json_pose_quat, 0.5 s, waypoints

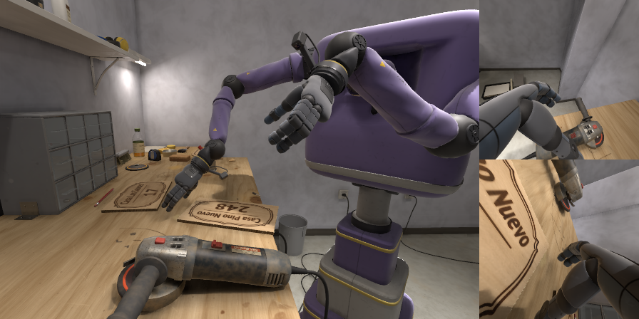R 523 -437 39, 28 -48 -83, 91 42 6, 83, tips 17 -11 104, 26 92 107, 7 92 107. L 574 -49 299, 38 -62 -68, -68 -69 25, 83, tips 17 11 104, 26 -92 107, 7 -92 107. Camera 906 175 339, -72 -66 -23, -68 74 1
{"right": {"position": [0.523, -0.437, 0.039], "rotation": [0.257, 0.524, 0.802, -0.129], "gripper": 0.083, "thumb": [0.017, -0.011, 0.104], "index": [0.026, 0.092, 0.107], "middle": [0.007, 0.092, 0.107]}, "left": {"position": [0.574, -0.049, 0.299], "rotation": [0.252, 0.865, -0.305, 0.309], "gripper": 0.083, "thumb": [0.017, 0.011, 0.104], "index": [0.026, -0.092, 0.107], "middle": [0.007, -0.092, 0.107]}}

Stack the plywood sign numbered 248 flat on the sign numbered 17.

{"right": {"position": [0.521, -0.438, 0.032], "rotation": [0.258, 0.522, 0.803, -0.129], "middle": [0.007, 0.091, 0.106]}, "left": {"thumb": [0.017, 0.012, 0.104]}}
